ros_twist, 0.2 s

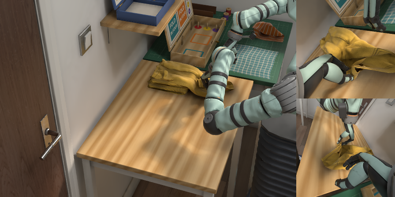R 427 -163 92, -21 -3 -98, 58 80 -15, 40, tips 13 13 105, 18 66 105, 3 66 105. L 446 -7 47, -26 -4 -97, -96 9 25, 0, tips 14 -28 106, 19 -41 105, 7 -41 107. Base. Camera -100 1563 1268, 38 -69 -61, -88 -47 -1

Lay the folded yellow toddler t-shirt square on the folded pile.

right_twist: {linear: {x: 0.000, y: 0.000, z: 0.000}, angular: {x: 0.00, y: 0.00, z: 0.00}}
right_gripper: {position: 0.040}
right_thumb: {thumb_x: 0.000, thumb_y: 0.000, thumb_z: 0.000}
right_index: {index_x: 0.000, index_y: 0.000, index_z: 0.000}
right_middle: {middle_x: 0.000, middle_y: 0.000, middle_z: 0.000}
left_twist: {linear: {x: -0.051, y: -0.006, z: 0.004}, angular: {x: -0.02, y: 0.06, z: -0.07}}
left_gripper: {position: 0.000}
left_thumb: {thumb_x: 0.000, thumb_y: 0.000, thumb_z: 0.000}
left_index: {index_x: 0.000, index_y: 0.000, index_z: 0.000}
left_middle: {middle_x: 0.000, middle_y: 0.000, middle_z: 0.000}
cmd_vel: {linear: {x: 0.000, y: 0.000}, angular: {z: 0.00}}
